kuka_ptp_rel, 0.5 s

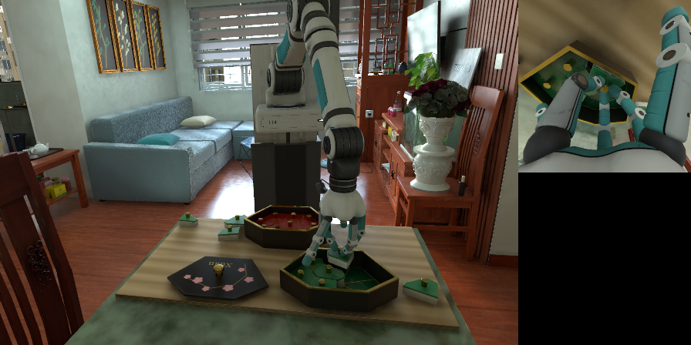R joints -10 53 89 0 38 -48, 635 101 86, 0 0 -100, 54 84 0, 11, tips 0 -13 147, 102 -33 137, 8 11 147, -8 11 147, -107 -35 134. Torso joints 719. Base. Camera 1360 -49 514, -95 -5 -31, -3 100 -5

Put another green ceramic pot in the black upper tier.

PTP_REL {A1 0.79, A2 2.27, A3 -0.28, A4 0.01, A5 -1.98, A6 -0.80}
GRIP(0.0)
